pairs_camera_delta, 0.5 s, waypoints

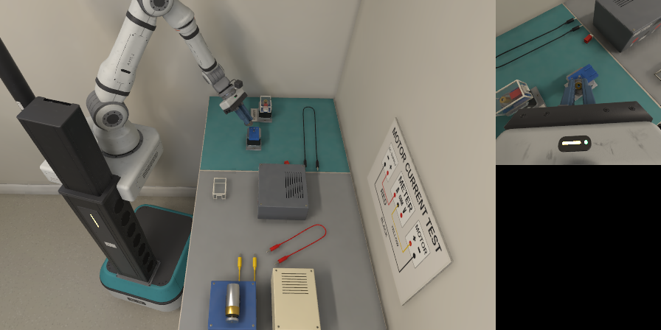R 1 -182 1359, 59 74 33, -51 66 -56, 13. Base. Camera 1045, 1 -64 -77

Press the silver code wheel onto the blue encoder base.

position x=+11 y=+8 z=-4 rotation rx=+0.0 ry=-0.1 rz=-0.1 grip=-12 | base forward=-1 left=+0 turn_left=+0.0
